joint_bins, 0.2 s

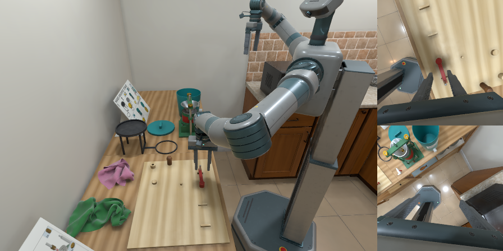R joints 120 56 -79 126 -54 107 -92, 395 -272 515, 0 0 -100, -19 -98 0, 128. L joints 73 80 -100 127 -109 70 -17, 394 431 100, 0 -1 -100, 92 38 -1, 46. Torso joints 852. Base. Camera 93 1114 771, 41 -76 -51, -88 -47 -1

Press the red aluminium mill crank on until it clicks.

128 128 128 128 128 128 128 255 121 134 127 123 124 118 133 92 128 128 128 128
